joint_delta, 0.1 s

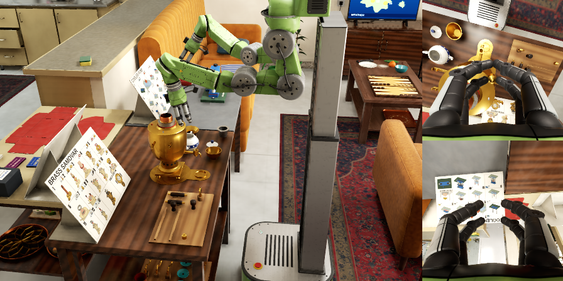R joints 30 -8 74 53 160 107 32, 608 -421 351, 52 -3 -85, 5 100 0, 30, tips 18 -23 147, 18 23 147, -18 23 147, -18 -23 146. L joints -3 -17 95 28 80 -165 3, 474 161 308, -22 -6 -97, -22 98 -1, 0, tips 19 7 144, 18 -7 143, -18 -15 146, -18 14 146. Torso joints 840. Base. Camera 107 1730 1111, 14 -86 -49, -99 -15 -2

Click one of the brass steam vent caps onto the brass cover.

R500498499501501499500499t500501500i500500500m500501500r500500500 L455553467464471550554500t500498499i500503499m500511496r500489496 B500500500
